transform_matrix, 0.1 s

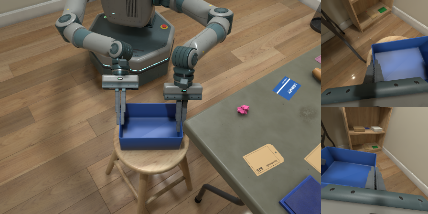R 877 189 521, 82 19 -53, 23 -97 0, 3. L 846 405 504, 49 11 -86, 23 -97 0, 3. Camera 1371 378 1295, -61 -6 -79, -18 98 6
right matrix: 0.519 0.226 0.824 0.877 0.122 -0.974 0.191 0.189 0.846 0.001 -0.534 0.521; gripper: 0.003
left matrix: 0.840 0.226 0.494 0.846 0.196 -0.974 0.113 0.405 0.507 0.002 -0.862 0.504; gripper: 0.003

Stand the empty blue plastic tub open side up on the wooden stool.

right matrix: 0.514 0.226 0.827 0.878 0.127 -0.974 0.188 0.188 0.848 0.009 -0.530 0.518; gripper: 0.043
left matrix: 0.843 0.226 0.489 0.845 0.200 -0.974 0.106 0.405 0.500 0.008 -0.866 0.502; gripper: 0.043
